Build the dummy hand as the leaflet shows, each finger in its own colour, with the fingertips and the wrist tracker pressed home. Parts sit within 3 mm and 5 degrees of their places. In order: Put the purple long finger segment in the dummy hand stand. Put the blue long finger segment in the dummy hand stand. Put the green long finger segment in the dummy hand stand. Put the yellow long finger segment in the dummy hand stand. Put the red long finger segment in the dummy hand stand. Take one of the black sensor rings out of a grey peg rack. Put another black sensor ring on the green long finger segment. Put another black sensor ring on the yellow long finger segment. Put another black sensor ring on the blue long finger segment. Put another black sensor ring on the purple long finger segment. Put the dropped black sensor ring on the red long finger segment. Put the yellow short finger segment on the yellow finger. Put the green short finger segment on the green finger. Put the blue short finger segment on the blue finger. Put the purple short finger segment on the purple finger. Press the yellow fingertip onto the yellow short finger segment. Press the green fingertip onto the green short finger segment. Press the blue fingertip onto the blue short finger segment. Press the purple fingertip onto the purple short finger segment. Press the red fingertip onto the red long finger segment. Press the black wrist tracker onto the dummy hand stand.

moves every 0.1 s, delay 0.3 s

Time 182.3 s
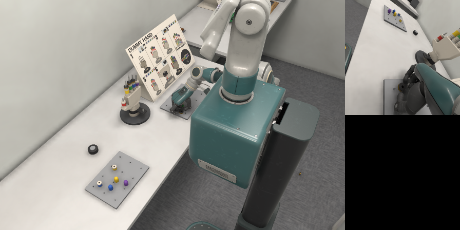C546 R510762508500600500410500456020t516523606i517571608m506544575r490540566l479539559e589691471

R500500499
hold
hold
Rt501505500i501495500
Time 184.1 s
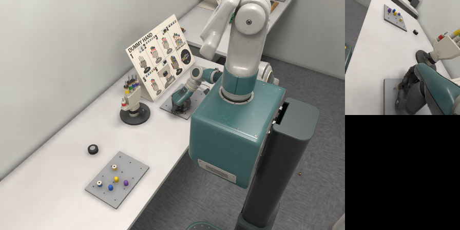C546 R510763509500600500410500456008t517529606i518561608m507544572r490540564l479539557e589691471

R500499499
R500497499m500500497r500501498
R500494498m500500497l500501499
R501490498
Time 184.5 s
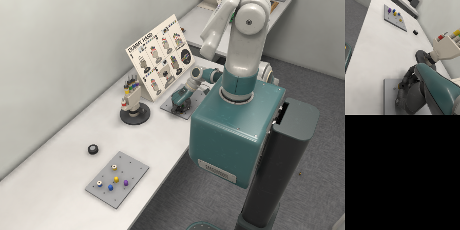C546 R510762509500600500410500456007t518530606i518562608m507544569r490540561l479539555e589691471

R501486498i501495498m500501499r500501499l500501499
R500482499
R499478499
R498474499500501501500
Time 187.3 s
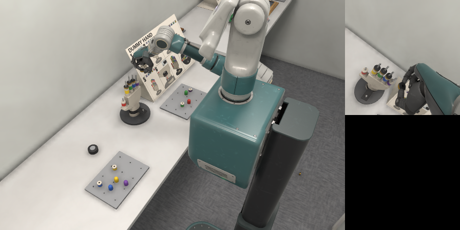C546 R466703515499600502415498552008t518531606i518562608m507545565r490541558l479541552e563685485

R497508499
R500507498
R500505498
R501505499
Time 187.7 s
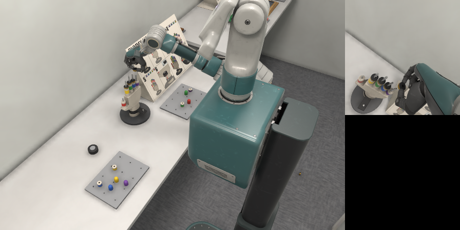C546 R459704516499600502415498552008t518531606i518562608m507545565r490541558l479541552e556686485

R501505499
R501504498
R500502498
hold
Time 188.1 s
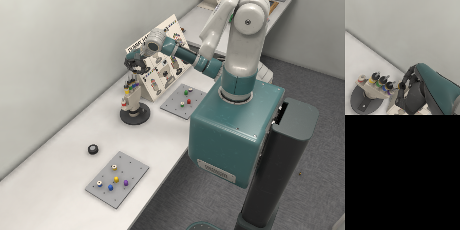C546 R459707516498600502415497552008t518531606i518562608m507545565r490541558l479541552e557687484

hold
hold
R501500498
R501502498501500499500
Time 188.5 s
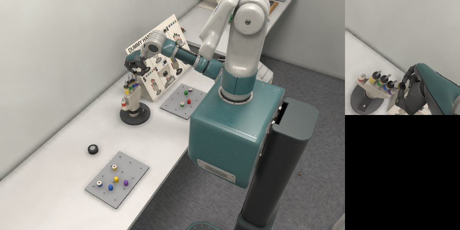C546 R459708516498600502415497552008t518531606i518562608m507545565r490541558l479541552e557687484

hold
R500502499
R500501499500501500500
R500501499
R500501499
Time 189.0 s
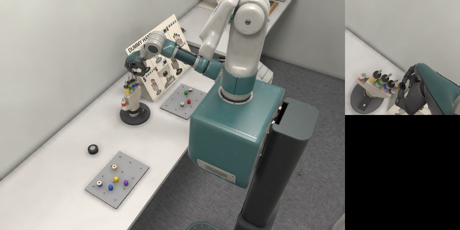C546 R459709516499600503415498552008t518531606i518562608m507545565r490541558l479541552e557688483

R500502499
hold
R501501498
R501501498
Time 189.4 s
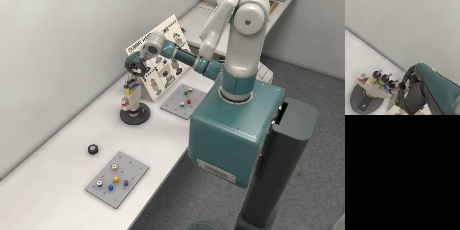C546 R459710516499600503415498553008t518531606i518562608m507545565r490541558l479541552e557688483

R501501499
R501502499
R501503499
R500503498
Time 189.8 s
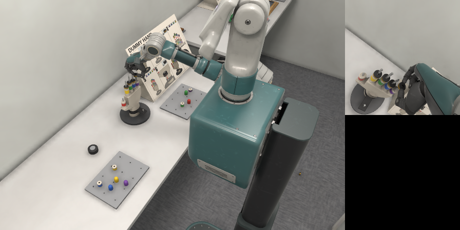C546 R459711516499600503415498553007t518531606i518562608m507545565r490541558l479541552e557688483

R500503498
R500503499
R500503499
R500502498
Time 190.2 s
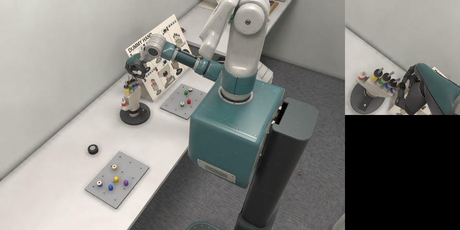C546 R459712516499600503415498553007t518531606i518562608m507545565r490541558l479541552e557689483

R501501498
Rt498501499i500494497r500501499
hold
hold
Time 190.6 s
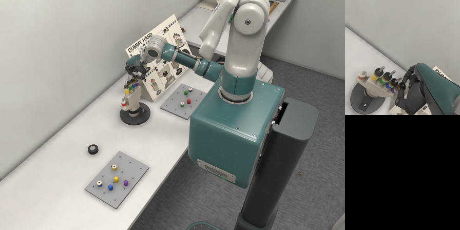C546 R459714516499600503415498553007t518531606i518562608m507545565r490541558l479541552e557689482

Rt500501500i501497499
Rt501500500i501500500r500499500
Rt501499500i500501500
Rt500498500i499502500
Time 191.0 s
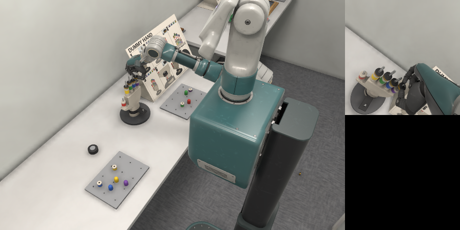C546 R459714516499600503415498553008t517530606i518562608m507545565r490542557l479541552e558689482

Rt500497500i500502500
Rt500497500i500503500
Rt499494501i499507500m500499504r500500503l500499502
Rt499495500i499506499m500499506r500499504l500499504
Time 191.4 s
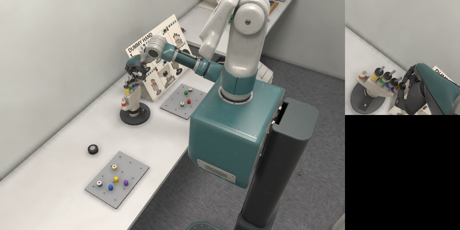C546 R460714516499600503415498553010t518529607i518564608m507545565r490541557l479541552e558689482

Rm500500506l500499503
Rm500500505
Rm500500504r500500502l500500502
hold
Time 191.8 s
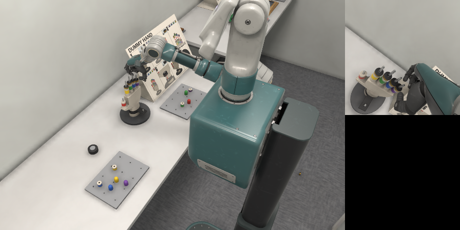C546 R460714516499600503415498553019t517523607i517570608m507544569r490541561l478540555e558689482

Rr500500502
Rr500500502l500500502
Rr500500503l501499502
R500498499
R500494499
R500488499
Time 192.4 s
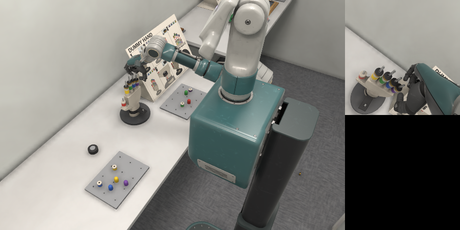C546 R460714516499600503415498553020t517522607i517571608m507544574r490540564l478540558e558689482

R499481499
R500473498
R502467496
R508468489
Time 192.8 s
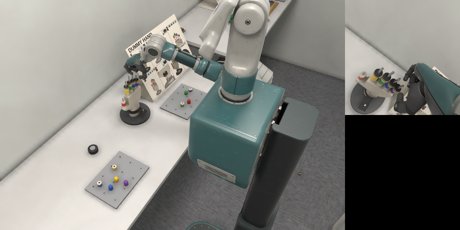C546 R459712516499600503415498553020t517522607i517571608m507544574r490540566l479539559e557688483

R516477477
R521488468
R522496463500502500500
R520501461499504500500
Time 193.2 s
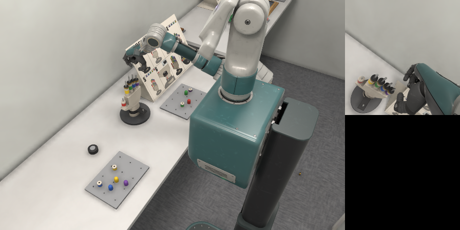C546 R460700515499600503415498553020t517522607i517571608m507544574r490540566l479539559e556685485

R516503461498506499500
R513505461498507499500
R511507462499507499500
R510506465499506499500
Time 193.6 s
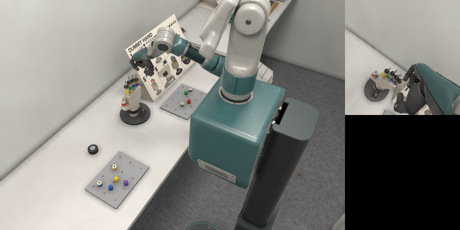C546 R470697500499600503417497556020t517522607i517571608m507544574r490540566l479539559e564686484

R509503471499505499500
R507502478499504499500
R504501486499503500500
R502500491
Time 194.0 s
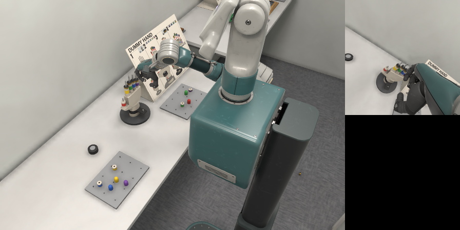C546 R475699485499600501423499564020t517522607i517571608m507544574r490540566l479539559e566690480

hold
hold
hold
B500498498
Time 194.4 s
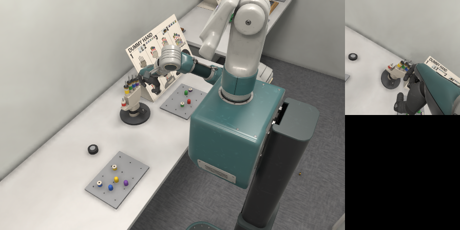C546 R477700479500600500426500567020t517522607i517571608m507544574r490540566l479539559e565693478

B502495492
B505489482
B507483472
B509477463
B511472455
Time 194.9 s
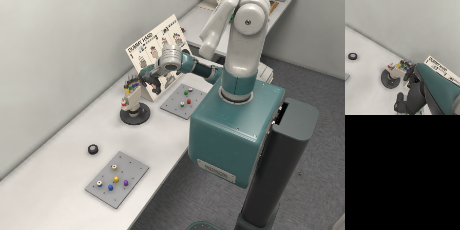C546 R477700479500600500426500567020t517522607i517571608m507544574r490540566l479539559e566693479

B513467447
B514463440
B515459433
B516455428
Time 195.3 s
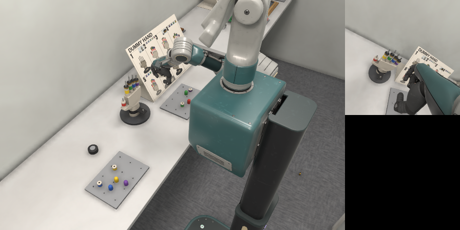C546 R488700494500600500432500574020t517522607i517571608m507544574r490540566l479539559e579692486

B516452424
B517451421
B517450419
B518449417
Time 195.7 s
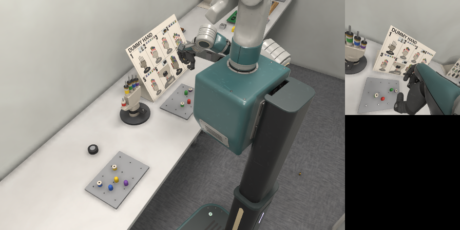C546 R520700523500600500449500586020t517522607i517571608m507544574r490540566l479539559e604692496

B518449417
B518449419
B517451422
B516453425
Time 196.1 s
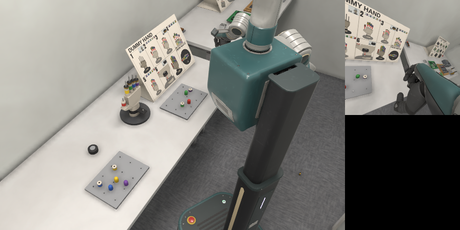C546 R562700547500600500471500596020t517522607i517571608m507544574r490540566l479539559e637693501

B515456429
B515460435
B514464441
B512469448
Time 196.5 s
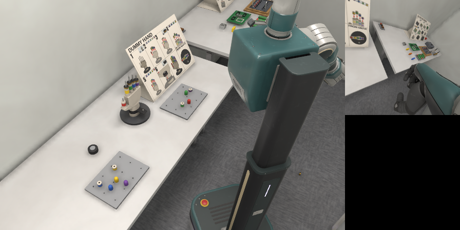C546 R608700561500600500495500600020t517522607i517571608m507544574r490540566l479539559e670693498

B510473456
R499499498 B508479465
B506484474
B504490484
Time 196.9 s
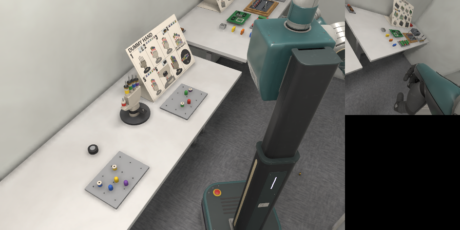C546 R640700564500600500511500599020t517522607i517571608m507544574r490540566l479539559e694693491

B502496493
B501499498
B501500499
B501498497
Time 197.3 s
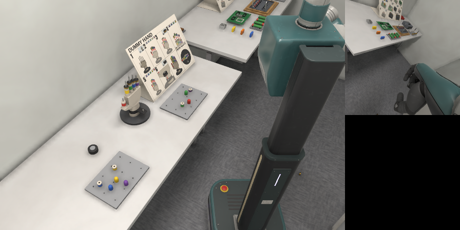C546 R660700562500600500521500598020t517522607i517571608m507544574r490540566l479539559e704693486

B501497495
B502496493
B502495492
B503494491
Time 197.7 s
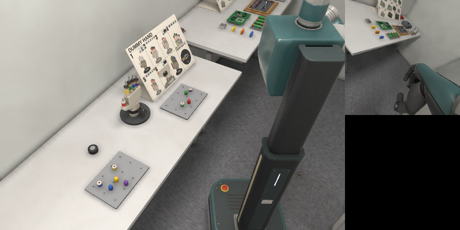C546 R661700562500600500522500598020t517522607i517571608m507544574r490540566l479539559e705693485

B503494490
B503493489
B503492488
B503492487
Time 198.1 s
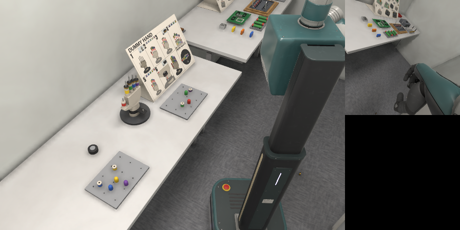C546 R666700562500600500524500597020t517522607i517571608m507544574r490540566l479539559e708693484

B503492486
B504491485
B504491485
B504490484
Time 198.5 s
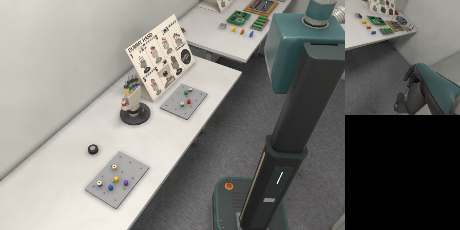C546 R673700561500600500527500596020t517522607i517571608m507544574r490540566l479539559e712693481

B504490484
B504490483
B504490484
B504490484
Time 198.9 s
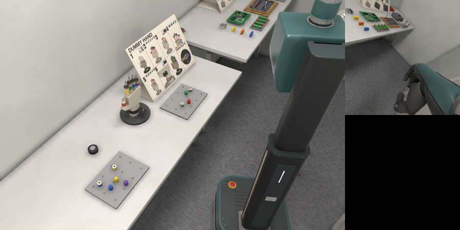C546 R682700559500600500532500595020t517522607i517571608m507544574r490540566l479539559e718693478

B505490484
B505490483
B504490484
B503491485
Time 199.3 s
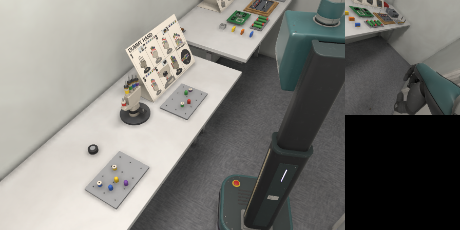C546 R691700557500600500536500593020t517522607i517571608m507544574r490540566l479539559e723693474

B503491485
B504492485
B504492487
B503493488
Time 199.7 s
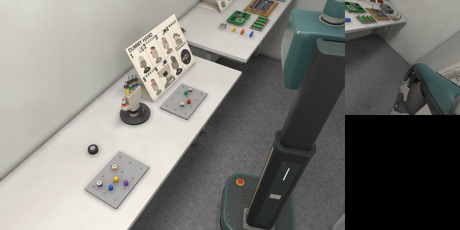C546 R701700554500600500541500591020t517522607i517571608m507544574r490540566l479539559e728693470

B503493489
B503494490
B502494491
B502495492
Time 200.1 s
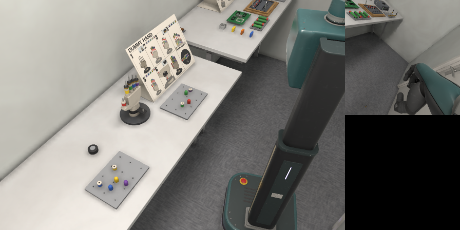C546 R709700552500600500544500590020t517522607i517571608m507544574r490540566l479539559e733693466

B502496494
B501497496
B500498497
hold
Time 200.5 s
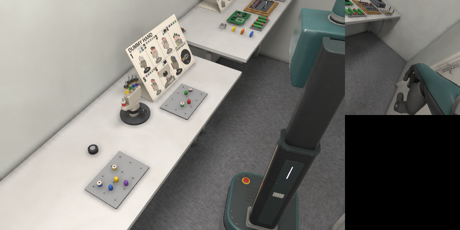C546 R714700550500600500547500588020t517522607i517571608m507544574r490540566l479539559e736693464

hold
hold
hold
hold
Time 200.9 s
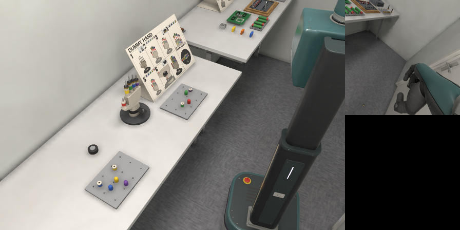C546 R716700549500600500548500588020t517522607i517571608m507544574r490540566l479539559e737693463

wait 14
B498507500
B495521500
B491536500
B489543499
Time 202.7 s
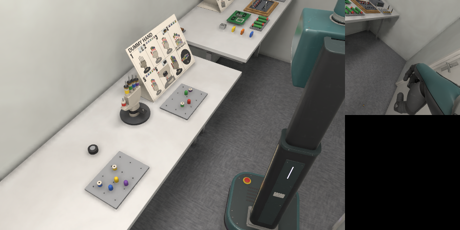C546 R716700549500600500548500588020t517522607i517571608m507544574r490540566l479539559e737693463

B490541499
B493529500
hold
hold
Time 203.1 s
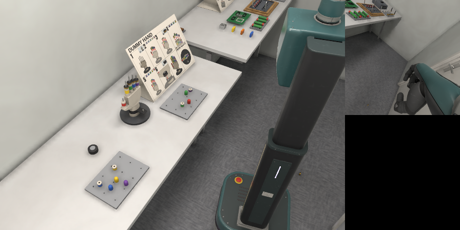C546 R703700549500600500548500588020t517522607i517571608m507544574r490540566l479539559e723693464

hold
hold
hold
hold
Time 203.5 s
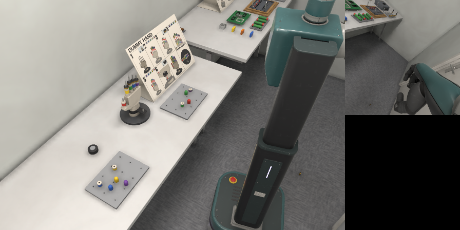C546 R696700550500600500548500588020t517522607i517571608m507544574r490540566l479539559e716692463

hold
hold
hold
R498500499
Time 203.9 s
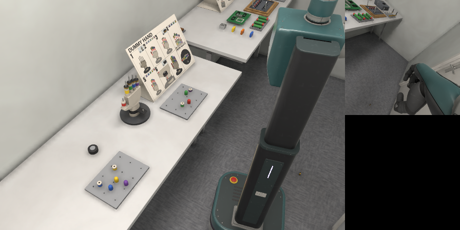C546 R695700550500600500548500588020t517522607i517571608m507544574r490540566l479539559e716693464

R498503500e500503499
R498507500e500507499
R499510499e501511499
R499513499e501515499
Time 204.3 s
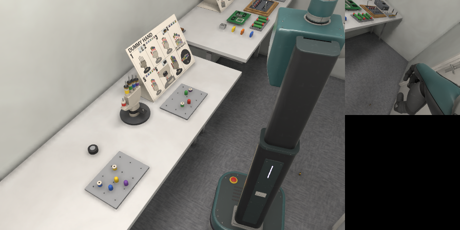C546 R696700550500600500548500588020t517522607i517571608m507544574r490540566l479539559e716693464

R499517499e501518499
R498520500e500520499
R498523500e500521497
R499525499e499521495
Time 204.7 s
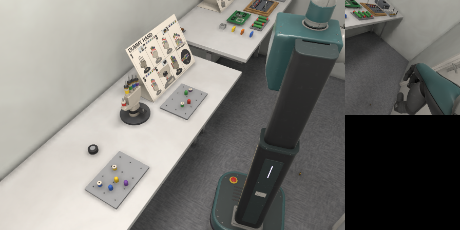C546 R696704550500600500548500588020t517522607i517571608m507544574r490540566l479539559e716697464

R499524499e500521496
R499522499e500521498
R498520500e500521499
R498518500e501520499
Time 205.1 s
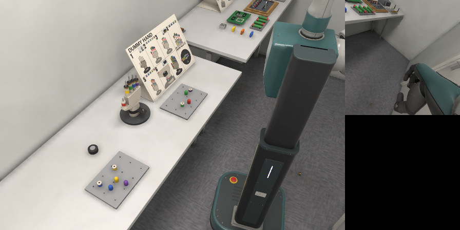C546 R696716550500600500548500588020t517522607i517571608m507544574r490540566l479539559e716706463

R499519499e501519499
R499520499e501520498
R499520499e500520499
R499520500e500521499
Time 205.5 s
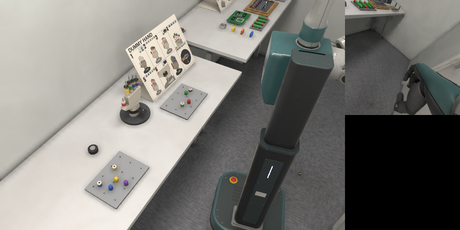C546 R695724550500600500548500588020t517522607i517571608m507544574r490540566l479539559e716715463

R499520500e500521499
R498519500e501520499
R498519499e501519499
R499519499e501520499
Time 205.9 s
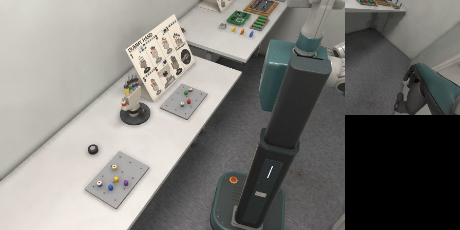C546 R696734550500600500548500588020t517522607i517571608m507544574r490540566l479539559e716724463

R499521499e500521498
R499521500e500521498
R499520500e500520499
R499519499e501520499
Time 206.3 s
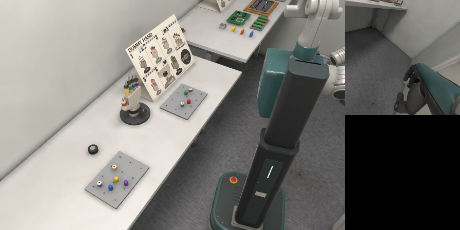C546 R695741550500600500548500588020t517522607i517571608m507544574r490540566l479539559e716733463

R499520499e501521499
R499520500e501521499
R499521500e500521499
R498520499e500521499
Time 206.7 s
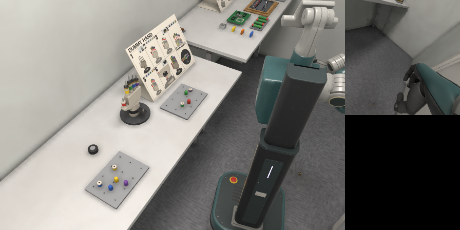C546 R696751550500600500548500588020t517522607i517571608m507544574r490540566l479539559e716742463

R499521499e500521498
R499519500e501520499
R499520500e501520499
R499520500e500521499
